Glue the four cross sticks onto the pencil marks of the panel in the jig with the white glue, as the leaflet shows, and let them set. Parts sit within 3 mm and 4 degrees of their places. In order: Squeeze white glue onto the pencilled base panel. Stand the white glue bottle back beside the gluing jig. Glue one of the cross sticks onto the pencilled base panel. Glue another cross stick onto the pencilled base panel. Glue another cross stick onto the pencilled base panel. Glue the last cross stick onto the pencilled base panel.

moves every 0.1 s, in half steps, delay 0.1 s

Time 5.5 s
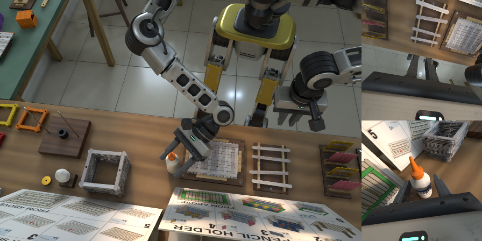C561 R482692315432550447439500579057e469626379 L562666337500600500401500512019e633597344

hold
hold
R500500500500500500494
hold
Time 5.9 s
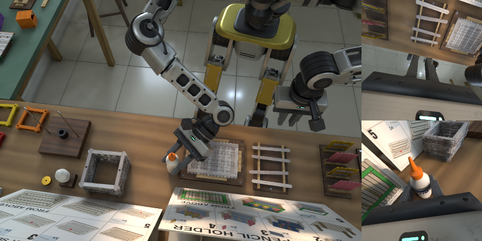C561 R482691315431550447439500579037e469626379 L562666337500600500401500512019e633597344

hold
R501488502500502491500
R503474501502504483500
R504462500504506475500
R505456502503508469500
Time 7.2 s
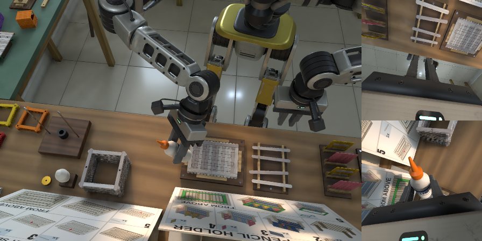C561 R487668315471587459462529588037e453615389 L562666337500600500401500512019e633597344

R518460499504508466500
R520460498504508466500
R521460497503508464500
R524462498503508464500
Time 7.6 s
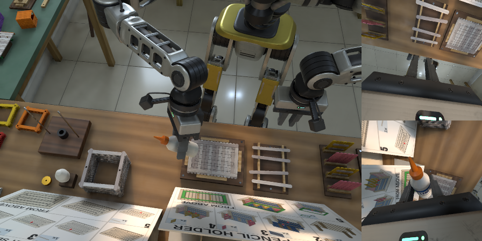C561 R491659315493592462476536590037e450614392 L562666337500600500401500512019e633597344

R529464498503508464500
R532464496503508464500
R536472494504508466500
R542482493504508466500
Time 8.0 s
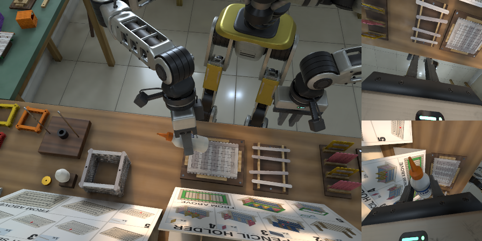C561 R498652314516592464492538592037e449615392 L562666337500600500401500512019e633597344

R546500493503508464500
R543514494503506464500
R537526496505506463500
R531530494503508464500
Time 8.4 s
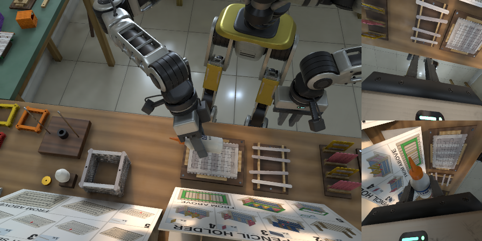C561 R507654312539585465507535593037e450622392 L562666337500600500401500512019e633597344

R525534495503508464500
R521536497503508464500
R519538496503508464500
R517536497503508464500
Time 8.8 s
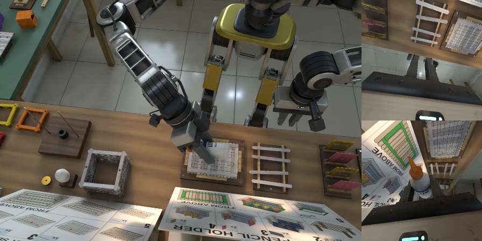C561 R512662311558573464522529593037e448633395 L562666337500600500401500512019e633597344

R515536498503508464500
R513536499503508464500
R511536499503508464500
R508536498504508466500
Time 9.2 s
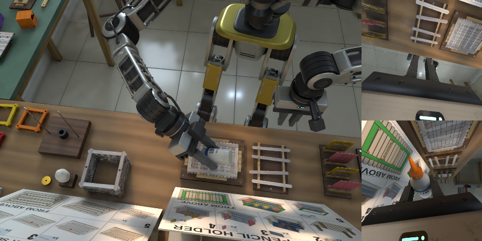C561 R515670311574555461534519592037e449645399 L562666337500600500401500512019e633597344

R508538498504508466500
R506536499503508464500
R504532500502508467500
R503528498502506471500
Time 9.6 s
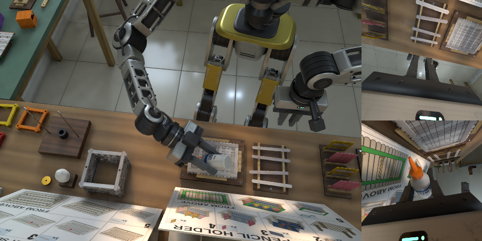C561 R516678311583535457543506590037e453657404 L562666337500600500401500512019e633597344

R503522498502504478500
R503514501501504486500
R501506502
hold
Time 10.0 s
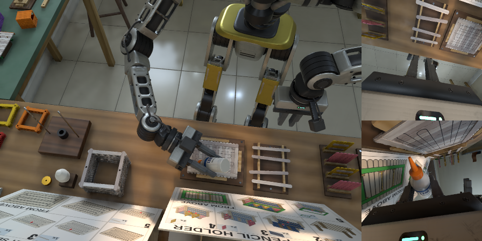C561 R517682310586526455546500589037e456662406 L562666337500600500401500512019e633597344

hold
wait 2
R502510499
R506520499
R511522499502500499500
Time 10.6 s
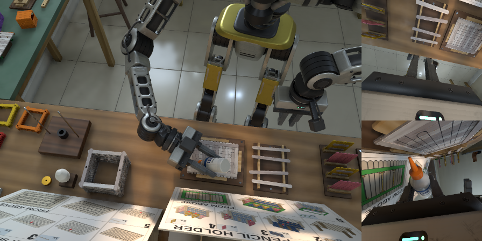C561 R517683310586526455546501589037e457663405 L562666337500600500401500512019e633597344

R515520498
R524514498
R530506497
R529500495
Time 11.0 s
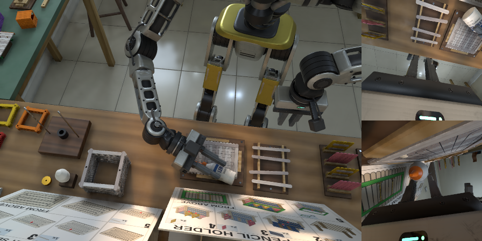C561 R522687310586526456546500589031e460665404 L562666337500600500401500512019e633597344

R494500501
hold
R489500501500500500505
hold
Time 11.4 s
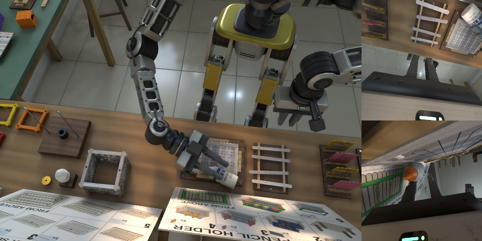C561 R521687310586526456546500589034e460665404 L562666337500600500401500512019e633597344

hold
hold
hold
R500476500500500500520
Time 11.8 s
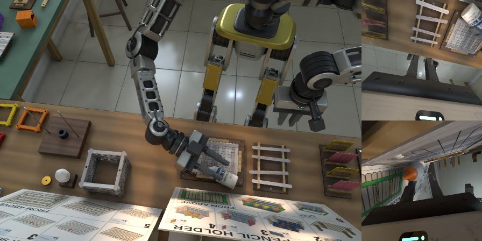C561 R522686310586526456546500589036e460664404 L562666337500600500401500512019e633597344

R500450500501500502500
R497444499505500509500
R497452499510500517500
R497474499513500527500
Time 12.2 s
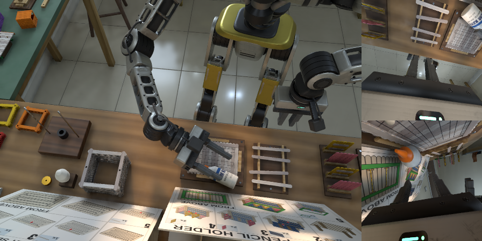C561 R521677310585531456546500589056e454657402 L562666337500600500401500512019e633597344

R497496499516498532500
R495506498516498532500
R495506498516498532500
R495506498517500534500
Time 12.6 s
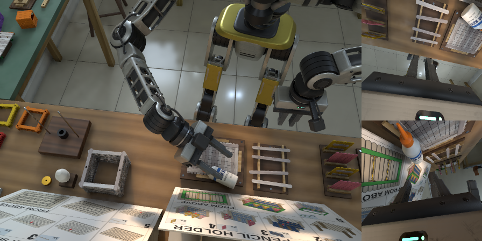C561 R521676309575555462545500589056e452645396 L562666337500600500401500512019e633597344

R493504499517500534500
R493504499517498534500
R493504499517498534500
R496508500515498531500
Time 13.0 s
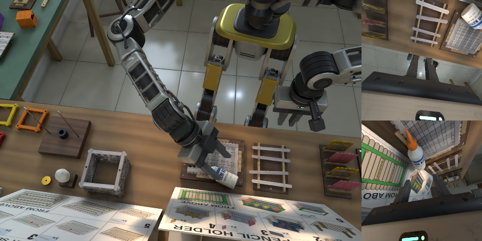C561 R519677309558576471544500590056e456635389 L562666337500600500401500512019e633597344

R494512501513500527500
R496522500509500516500
R497528499504500507500
R500522500
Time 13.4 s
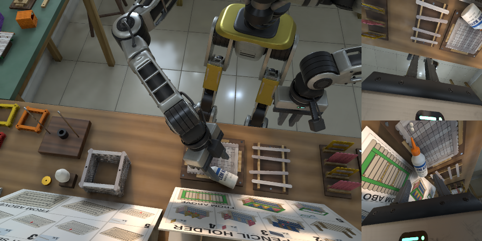C561 R518680309545587478544500590056e460632385 L562666337500600500401500512019e633597344

hold
hold
hold
hold
R497522502501500502500
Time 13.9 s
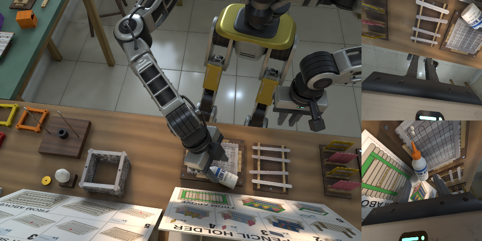C561 R518682309545587478544500590056e461633385 L562666337500600500401500512019e633597344

R495542503503500505500
R503548501
R511540496
R515534494
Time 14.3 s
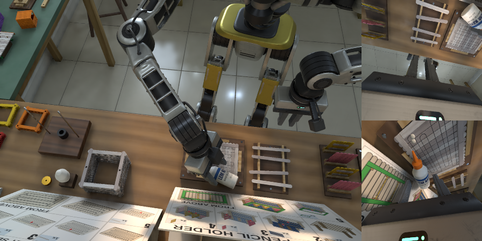C561 R519691309543588479544500590056e463636385 L562666337500600500401500512019e633597344

R512528493
R509518495
R503508498
hold
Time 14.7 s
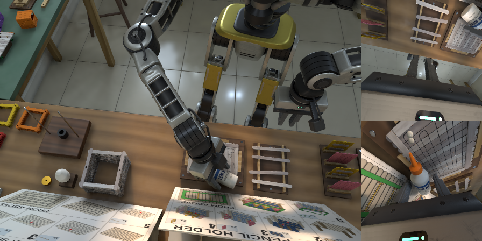C561 R521695308543588479544500590056e466638384 L562666337500600500401500512019e633597344

R500502500
R500502500500502500477
R500500500
hold
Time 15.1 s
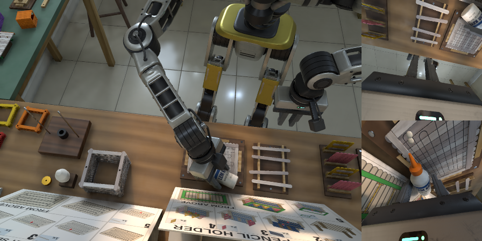C561 R521696308542588479545500589037e466639384 L562666337500600500401500512019e633597344

hold
hold
R500498500500500500495
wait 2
R500500500
R500488500
R500466500
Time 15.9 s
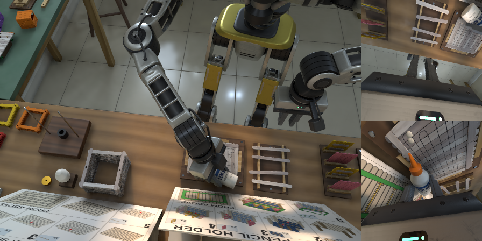C561 R521695308542588479545500589036e465638384 L562666337500600500401500512019e633597344

R498454501496500493500
R495462503492500482500
R495472503486500471500
R495478503484500468500
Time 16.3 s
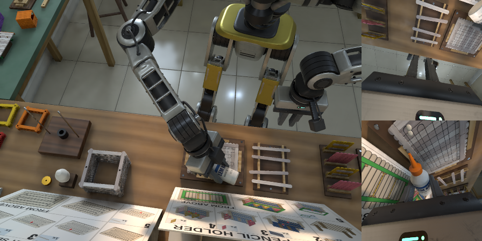C561 R520687309553581474545500589036e459638388 L562666337500600500401500512019e633597344

R494480506484500468500
R494482506484500468500
R493482504484500468500
R491482505484500468500
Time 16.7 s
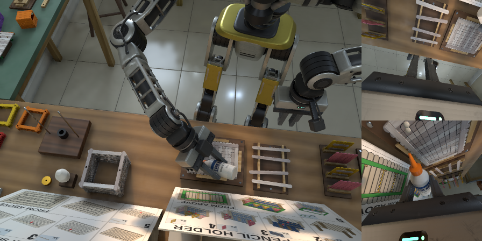C561 R519682310570562465545500589036e453646396 L562666337499600500401499512019e633597344

R490484506484500468500
R490486506484502468500
R490490506485502469500
R491498505485500474500
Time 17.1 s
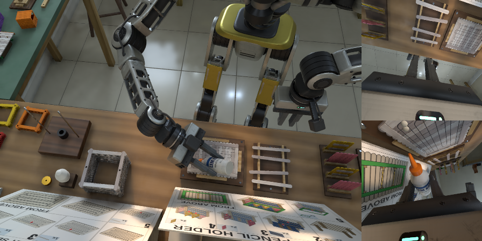C561 R516679311582539458546500589036e452656404 L562666337500600500401500512019e633597344

R495504503488500479500
R498506501491500484500
R500502500495500491500
R500502500498500497500
